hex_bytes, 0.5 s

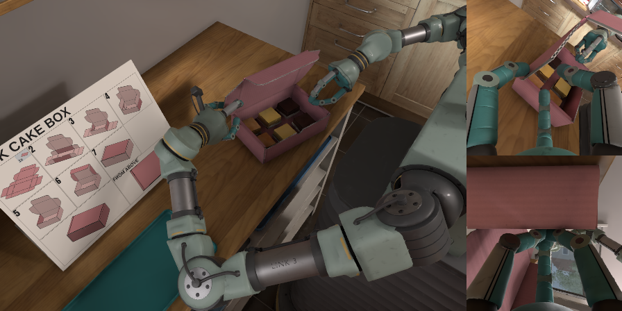R 242 743 799, -75 46 -48, 27 -44 -85, 0, tips 0 -4 146, 3 6 145, -6 4 148. L 4 685 692, 51 31 81, 56 -82 -4, 42, tips 0 28 146, 27 -15 147, -24 -14 146. Base. Camera 1686, 1 78 62, 100 -1 0

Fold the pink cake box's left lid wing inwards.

800800800800800800C4480080080080080080080080080074A84B80D800800800BAD8008008007E780A7F7800800800800800800
